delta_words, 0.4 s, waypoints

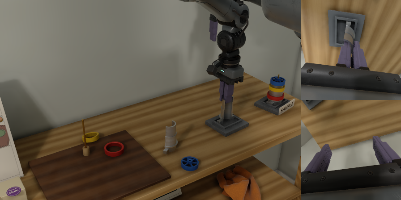R 267 479 1357, 0 100 0, -91 0 -41, 94. L 245 630 1155, 0 100 0, -54 0 84, 9. Base. Camera 1549, -1 48 88, 100 1 0

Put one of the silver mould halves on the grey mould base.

R right 0 L right 0 tipaway 0 open 15 B500500500
